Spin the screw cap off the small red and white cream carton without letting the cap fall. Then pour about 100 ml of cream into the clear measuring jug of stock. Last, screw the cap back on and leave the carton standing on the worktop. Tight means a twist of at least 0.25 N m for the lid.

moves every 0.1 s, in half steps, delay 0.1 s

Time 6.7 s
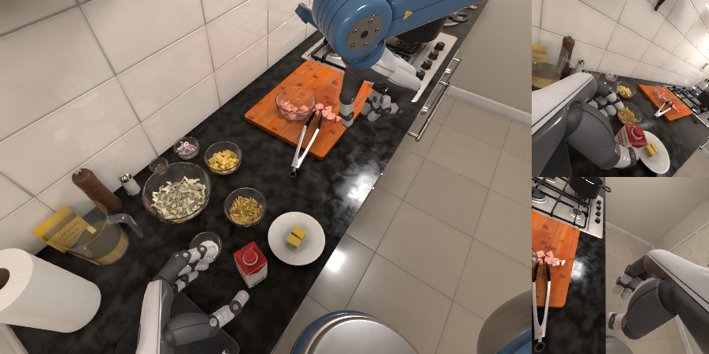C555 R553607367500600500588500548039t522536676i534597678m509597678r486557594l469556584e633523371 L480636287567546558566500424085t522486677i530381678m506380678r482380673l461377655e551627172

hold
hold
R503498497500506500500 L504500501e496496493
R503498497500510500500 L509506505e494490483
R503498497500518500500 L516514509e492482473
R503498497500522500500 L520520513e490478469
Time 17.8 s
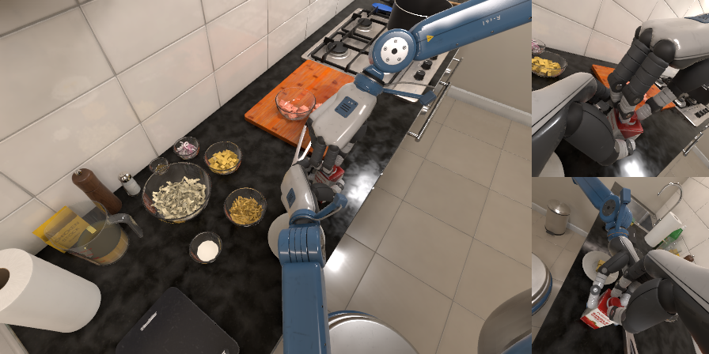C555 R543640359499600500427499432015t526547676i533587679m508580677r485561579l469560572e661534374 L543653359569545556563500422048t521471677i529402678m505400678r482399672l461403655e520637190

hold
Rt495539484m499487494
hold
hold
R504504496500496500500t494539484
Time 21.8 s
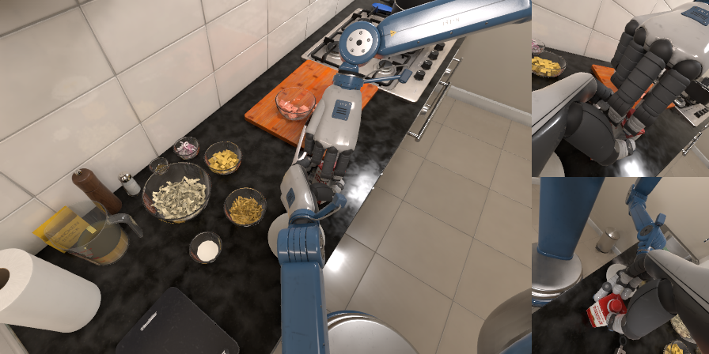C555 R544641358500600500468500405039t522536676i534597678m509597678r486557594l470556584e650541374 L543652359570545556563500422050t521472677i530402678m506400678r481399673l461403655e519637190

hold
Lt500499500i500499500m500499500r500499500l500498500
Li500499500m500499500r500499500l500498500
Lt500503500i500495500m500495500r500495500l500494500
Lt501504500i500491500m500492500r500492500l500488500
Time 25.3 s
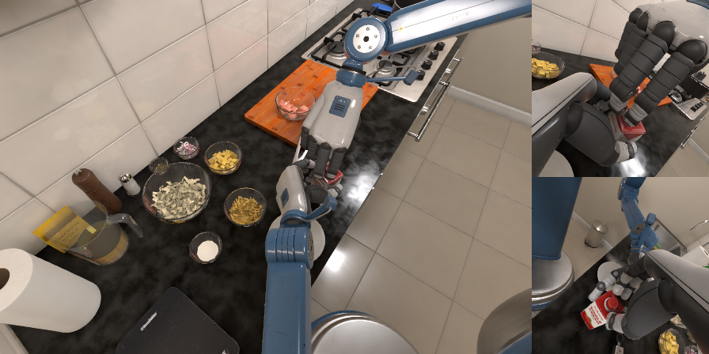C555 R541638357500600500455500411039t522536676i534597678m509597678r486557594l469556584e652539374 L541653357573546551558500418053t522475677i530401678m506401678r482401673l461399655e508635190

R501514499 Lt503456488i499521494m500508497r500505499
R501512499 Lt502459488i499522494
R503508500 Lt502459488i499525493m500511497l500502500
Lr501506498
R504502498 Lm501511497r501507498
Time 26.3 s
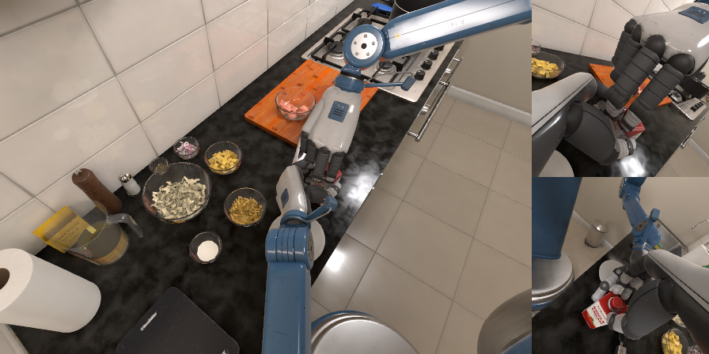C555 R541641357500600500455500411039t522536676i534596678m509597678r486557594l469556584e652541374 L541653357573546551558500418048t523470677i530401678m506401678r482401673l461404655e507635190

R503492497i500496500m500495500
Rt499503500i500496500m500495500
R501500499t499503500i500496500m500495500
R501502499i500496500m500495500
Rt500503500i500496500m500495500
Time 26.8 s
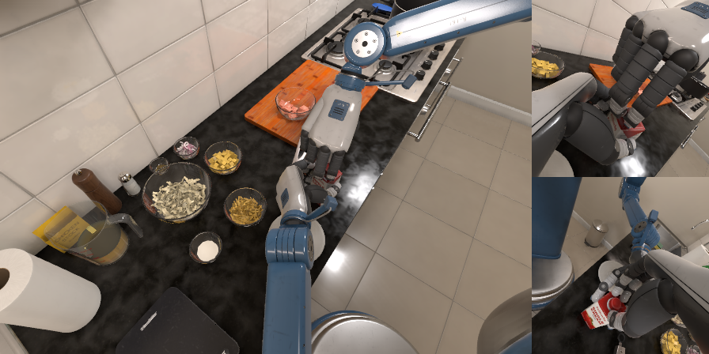C555 R541640357500600500455500411027t521541676i534590678m509588678r486557594l469556584e652540374 L541653357573546551558500418048t523470677i530401678m506401678r482401673l461404655e508635190

R503500497t500503500i500496500m500495500
R503500497500498500500t500503500i500495500m500498500
R503500497500492500500t500504500i500501500m500500499
R504500498500484500500t501505499i499497499m500496498 Lt501459488r501506499
R501500499500472500500t502519494i498490496m499489495r500501497l501500497
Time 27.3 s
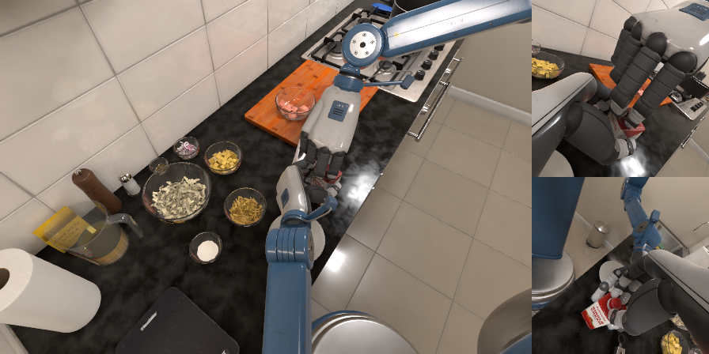C555 R541641356500600500460500408020t521544676i534587678m509585678r486557594l469556584e650541374 L541653357572546551558500418048t522470677i530401678m506401678r482401673l461404655e508635190

R501500499500464500500t503530489i497483494m499483493r500500496l501501496
R501500499501462499500t503533487i497481493m499482492r500500496
R503498497501466499500t502534486i497480493r500500496l501501496
R504498498501470499500t501535486r500500496
R504500498501474499500t500535486i496479492r500501496l501501497
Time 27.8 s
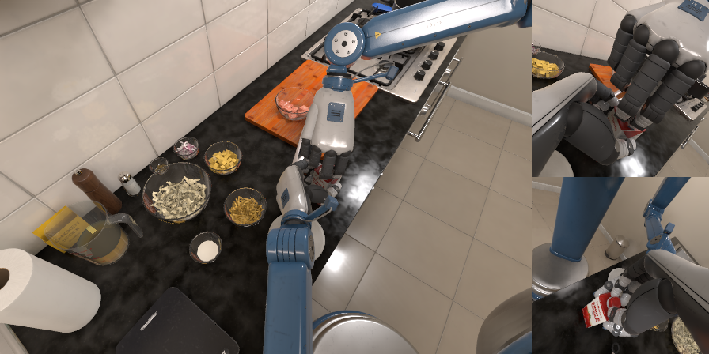C555 R541641356499600500488500401015t525547676i534587678m509580676r486557587l470557578e642543372 L541653357572546552558501418048t522471677i530402678m506401678r482401673l461404655e508635190

R504500498501484499500r500501496l500501497
hold
Rt497535486r500501496l500501497
hold
hold
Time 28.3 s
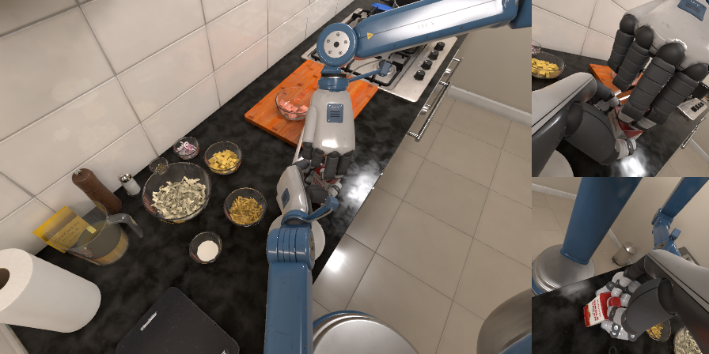C555 R541641356500600500495500400015t526547676i534587678m509580676r486558581l469559574e639543372 L541653357572546552558501419048t522471677i530402678m506401678r482401673l461404655e509635190

R504498498500488500500t496535486m499486494r499502498l500501499
R504500498500476500500
R506500497501470499500 Lt500458487i500523494
R506498497501470499500
R506498497501480499500t494535486m500488494r500502499
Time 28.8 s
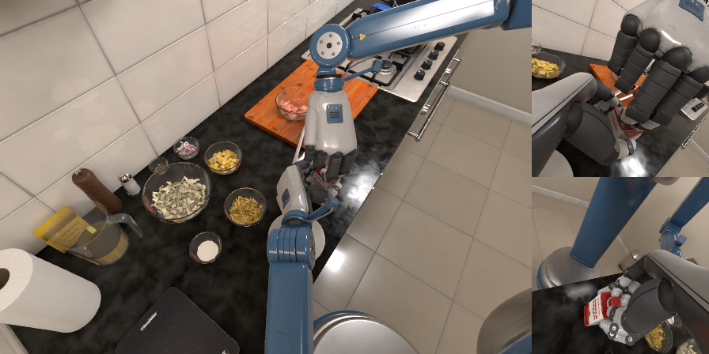C555 R541641356499600500510500401014t527547676i533587678m508578676r486560580l469560573e636544371 L541653357572546552558501419048t523471677i530402678m506401677r483402673l461404655e509635189

hold
Rt491535485i497478492m500490495
hold
hold
Rt494518494i498489496m500495497
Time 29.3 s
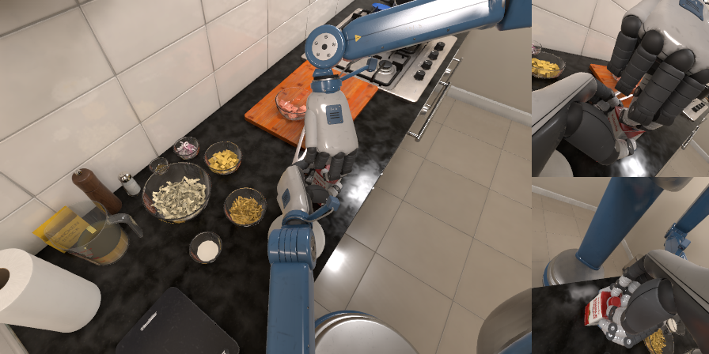C555 R541641356500600500515500401013t528547676i534587678m508578676r486561579l469560572e633543371 L542653357572546552559501419048t523471677i531402678m506402677r483402673l461404655e510635189

R504498498t500499500i499500500m500499500
Ri499500500m500501500
Rt499499500i500501500
Rm500501500
Rt499500500i500501500m500502500
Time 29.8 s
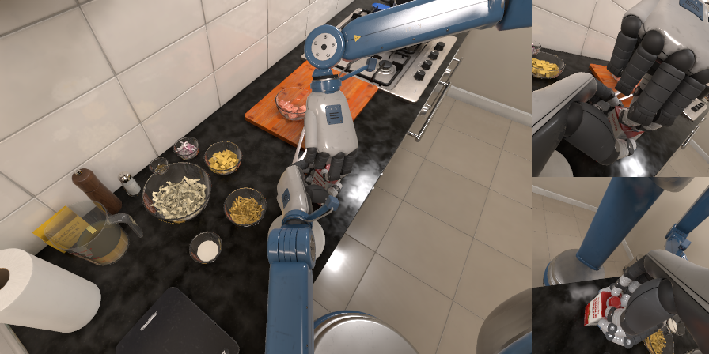C555 R541641356500600500516500401018t529545676i534589678m508579676r486561579l469560572e633543370 L542653357572546552558501419048t522471677i531402678m506401677r483402673l461404655e509635190

Rt498496500i500504500m500506500r500500501l500500501
Rt495491500i500509499m501516501r500500504l500500504
Rt495491500m502520501r500497508l501497507
Rt496495500i500503500r500498505l502495506
Rt498500501m500503501r500497507l501497505
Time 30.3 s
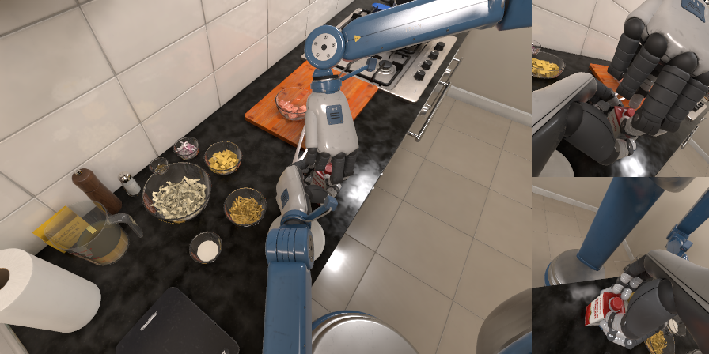C555 R541641356500600500516500401040t524536676i534598677m509598677r486559586l469557578e633543371 L541653357572546551558500418048t522471677i531402678m506401678r483401673l461404655e508635190

Rt498501501m500497501r500498506l501498504
Rl500500503
Rr500500503l500500502
Rl500501502
R503496497
R501494499
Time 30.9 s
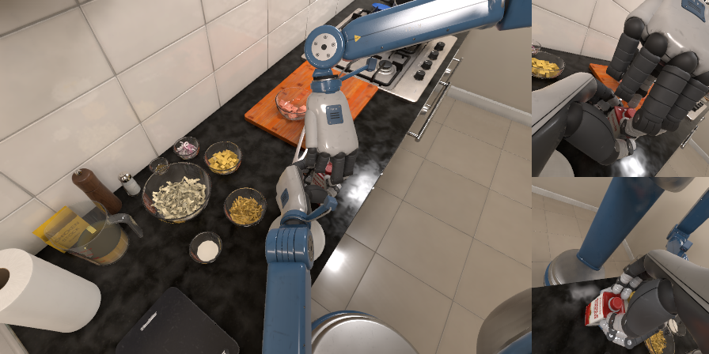C555 R541641356500600500516500401039t521536677i534597678m509597678r486557593l469555584e633543370 L541653357573546551558500418048t522471677i531402678m506401678r483401673l461404655e508635190

R500494500e497518497
R497494500e500522497
R501492499e501522499
R503490497500482500500e487532493
R503492497500448500500e465564478
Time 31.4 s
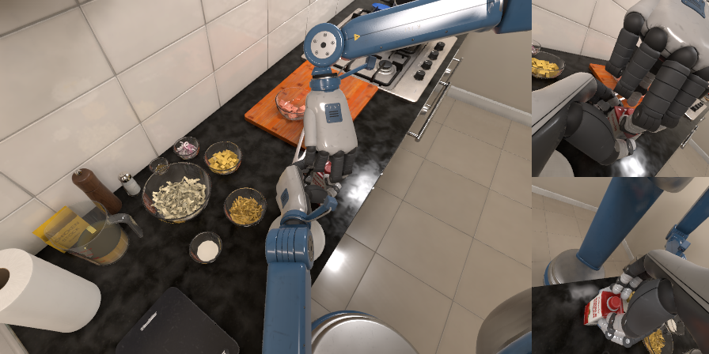C555 R541640357500600500516500401039t521536677i534597678m509597678r486557594l469556585e633546370 L541653357573546551558500418048t522471677i531402678m506401678r483401673l461404655e508635190

R501498496500424500500e441574469
R501500496501414499500
R500500497504412498500e428498477
R500496497506412497500e438492478
R503498497506414497500e453504480
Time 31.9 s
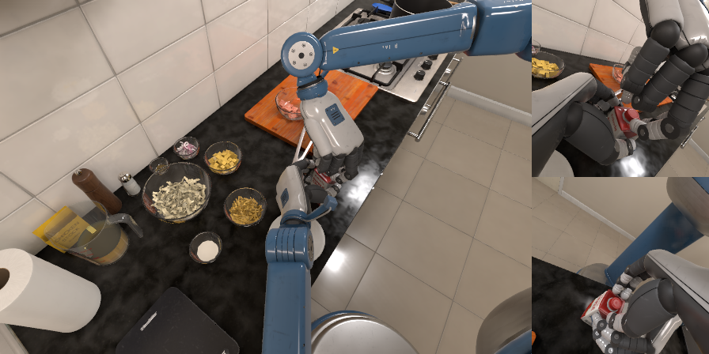C555 R540639357498600499575500433039t521536677i534597678m509597678r486557594l469556585e621555365 L541653357573546551558500418048t522471677i531402678m506401678r483401673l461404655e508635190

R504498496503414497500
R503498497503412497500e469486490
R503496497504412498500e481494494
R501500496504432498500
R503506497504464498500
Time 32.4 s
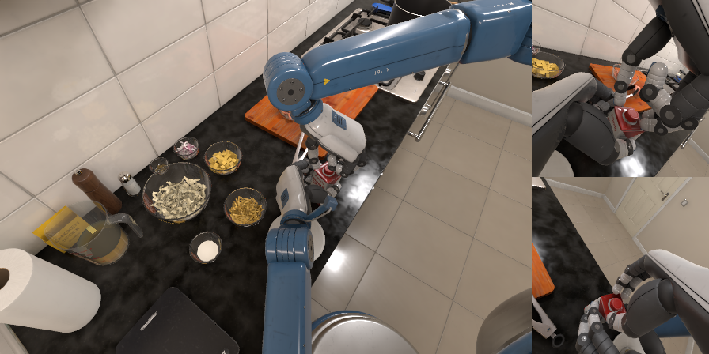C555 R541639357499600499600501503039t521536677i534597678m509597678r486557594l469556585e616554363 L541653357573546551558500418048t522471677i531402678m506401678r483401673l461404655e508635190

R501506499
hold
Lm500510497r500507498
R503498497
R503498497500500500500
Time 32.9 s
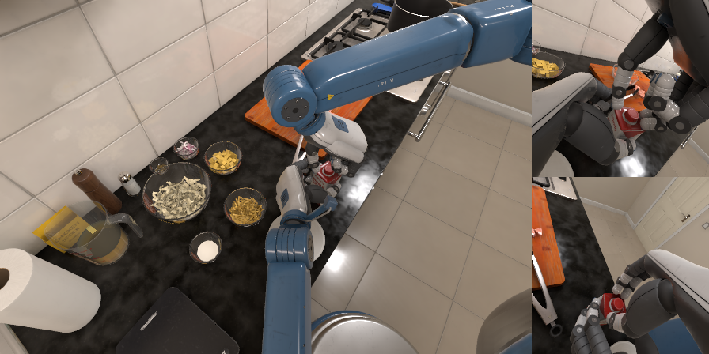C555 R541640357500600500599500511039t521536677i534597678m509597678r486557594l469556585e615553363 L541653357573546551558500418048t522471677i531402678m506401678r482401673l461404655e508635190

hold
R503500494
R504502490
R504504493
R504504496
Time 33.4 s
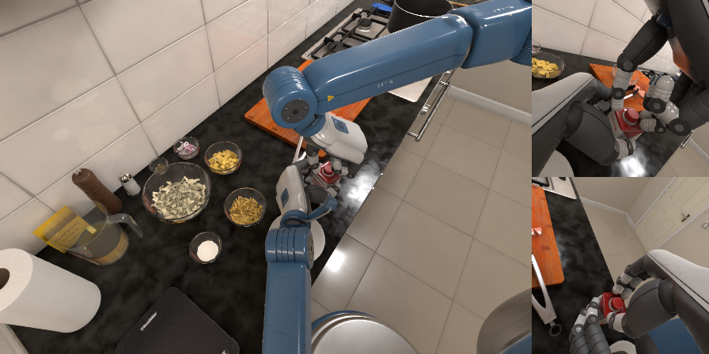C555 R541641356500600500599500512039t521536677i534597678m509597678r486557594l469556585e615554363 L541653357573546551558500418048t522471677i531402678m506401678r482401673l461404655e508635190

hold
hold
hold
R501494499
R503488497t500503500i500498500m500498500
